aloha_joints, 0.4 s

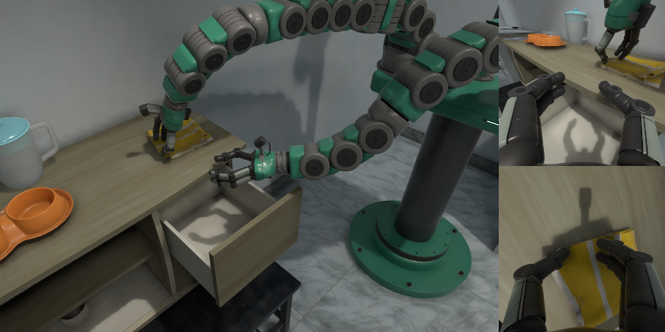R joints 14 26 0 3 -18 24 104, 873 -511 823, 20 -35 -91, -43 -87 24, 38, tips 0 -26 145, 12 29 146, -12 29 147. L joints -9 26 -15 16 161 16 -73, 837 -320 827, 64 -76 -12, -77 -64 -1, 50, tips 0 34 145, 12 -33 146, -12 -33 147. Camera 1279 233 1407, -55 -55 -64, -70 72 -2
[-0.150, 0.450, -0.255, 0.273, 2.818, 0.275, -1.275, 0.40, 0.000, 0.034, 0.145, 0.012, -0.033, 0.146, -0.012, -0.033, 0.147, 0.241, 0.461, -0.005, 0.051, -0.315, 0.424, 1.810, 0.30, 0.000, -0.026, 0.145, 0.012, 0.029, 0.146, -0.012, 0.029, 0.147]

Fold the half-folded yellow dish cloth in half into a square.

[-0.150, 0.450, -0.255, 0.273, 2.818, 0.275, -1.275, 0.40, 0.000, 0.034, 0.145, 0.012, -0.033, 0.146, -0.012, -0.033, 0.147, 0.239, 0.463, -0.006, 0.049, -0.318, 0.425, 1.812, 0.36, 0.000, -0.035, 0.147, 0.012, 0.029, 0.147, -0.012, 0.028, 0.146]
